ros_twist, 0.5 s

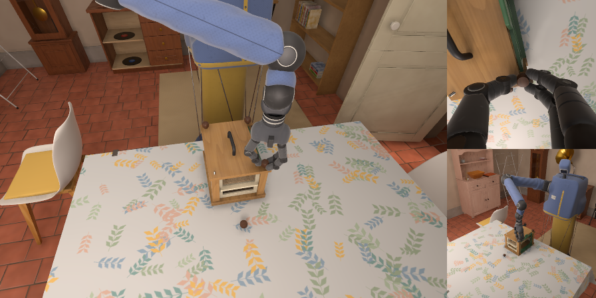R 825 -13 196, 0 0 -100, 29 96 0, 13, tips 0 -19 175, 15 17 177, -15 16 177. Base. Camera 1288 -224 785, -67 11 -73, 16 99 0

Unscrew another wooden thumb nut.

twist: {linear: {x: 0.004, y: 0.003, z: 0.001}, angular: {x: 0.01, y: 0.01, z: 1.86}}
gripper: {position: 0.000}
thumb: {thumb_x: 0.000, thumb_y: 0.000, thumb_z: 0.000}
index: {index_x: 0.000, index_y: 0.000, index_z: 0.000}
middle: {middle_x: 0.000, middle_y: 0.000, middle_z: 0.000}
cmd_vel: {linear: {x: 0.000, y: 0.000}, angular: {z: 0.000}}
